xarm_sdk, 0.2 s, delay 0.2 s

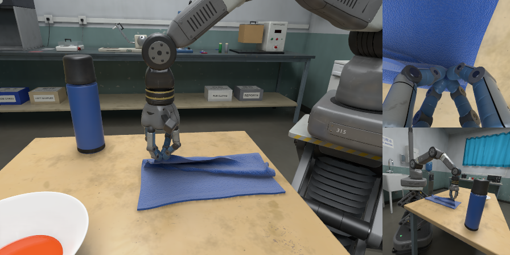R 364 -347 65, -1 -1 -100, 18 -98 1, 4, tips 0 -11 122, 10 0 121, 0 6 124, -6 0 123. Camera 713 -5 337, -74 -55 -39, -60 80 2
arm.set_servo_cartesian([364.1, -346.9, 65.2, 179.4, 0.6, 10.5])
arm.set_gripper_position(24)
arm.move_thumb(0.0, -10.8, 121.9)
arm.move_index(9.9, 0.0, 121.5)
arm.move_middle(0.0, 6.2, 123.7)
arm.move_ring(-5.8, 0.0, 122.5)

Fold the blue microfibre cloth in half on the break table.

arm.set_servo_cartesian([404.5, -331.0, 32.1, 179.4, 0.3, 10.5])
arm.set_gripper_position(0)
arm.move_thumb(0.0, 18.7, 96.9)
arm.move_index(-29.5, 0.0, 81.9)
arm.move_middle(0.0, -33.8, 76.7)
arm.move_ring(35.1, 0.0, 77.6)
